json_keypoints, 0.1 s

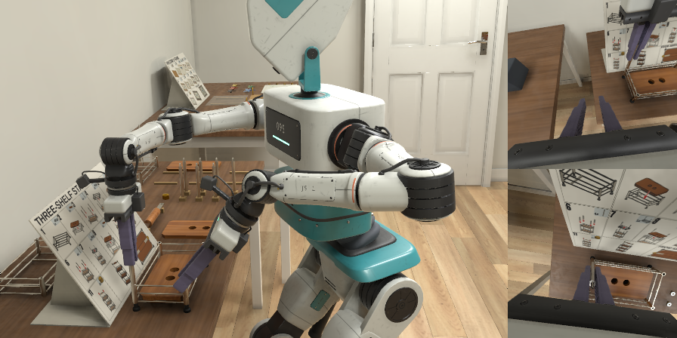R 545 17 138, 0 0 -100, -46 -89 0, 11. L 471 234 173, 57 -29 -77, -46 -89 0, 32. Base. Camera 690 1235 729, -34 -89 -31, -93 37 -4
{"right": {"points": [545.1, 16.7, 257.7, 551.8, 30.8, 137.7, 537.6, 3.6, 137.6]}, "left": {"points": [403.1, 268.9, 264.9, 459.4, 210.3, 172.9, 483.5, 256.8, 172.8]}, "base": [0.0, 0.0, 0.000]}

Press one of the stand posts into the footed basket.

{"right": {"points": [545.4, 15.8, 256.7, 555.9, 37.4, 136.7, 533.8, -4.9, 136.7]}, "left": {"points": [403.1, 268.9, 265.0, 459.5, 210.3, 173.0, 483.5, 256.8, 172.9]}}
